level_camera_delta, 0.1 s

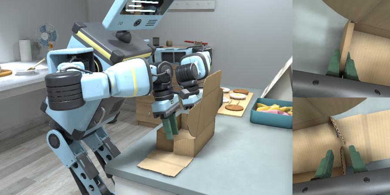R 89 373 901, 23 97 -9, -48 3 -88, 34. L 212 408 1091, 25 96 -15, -49 0 -87, 9. Base. Camera 447, 0 27 96, 100 -1 0

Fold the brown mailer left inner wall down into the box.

R491476485512500498488 L500505500500500500491 B500500500
